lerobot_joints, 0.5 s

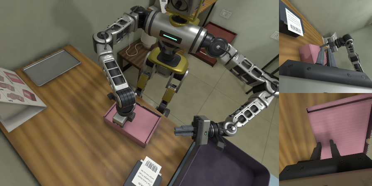R joints 90 5 -96 62 -88 84 -34, 526 -2 872, 2 0 -100, -100 -1 -2, 28. L joints 36 77 -54 106 -3 31 -56, 477 225 963, 54 -84 -8, -49 -39 78, 9. Torso joints 355. Base. Camera 753 133 1500, -54 -20 -82, -48 87 11
{"right_j1.pos": 89.8, "right_j2.pos": 5.5, "right_j3.pos": -96.0, "right_j4.pos": 62.2, "right_j5.pos": -88.3, "right_j6.pos": 83.9, "right_j7.pos": -33.7, "right_grip.pos": 25, "left_j1.pos": 36.3, "left_j2.pos": 77.1, "left_j3.pos": -53.9, "left_j4.pos": 105.9, "left_j5.pos": -2.6, "left_j6.pos": 31.1, "left_j7.pos": -55.7, "left_grip.pos": 9, "t1.pos": 355.5, "forward.pos": 0.0, "left.pos": 0.0, "turn_left.pos": 0.0}

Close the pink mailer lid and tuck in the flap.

{"right_j1.pos": 88.7, "right_j2.pos": 5.0, "right_j3.pos": -96.4, "right_j4.pos": 61.2, "right_j5.pos": -88.0, "right_j6.pos": 83.8, "right_j7.pos": -34.3, "right_grip.pos": 25, "left_j1.pos": 24.2, "left_j2.pos": 73.4, "left_j3.pos": -42.6, "left_j4.pos": 115.0, "left_j5.pos": 16.1, "left_j6.pos": 1.7, "left_j7.pos": -56.3, "left_grip.pos": 9, "t1.pos": 354.6, "forward.pos": 0.0, "left.pos": 0.1, "turn_left.pos": 0.0}
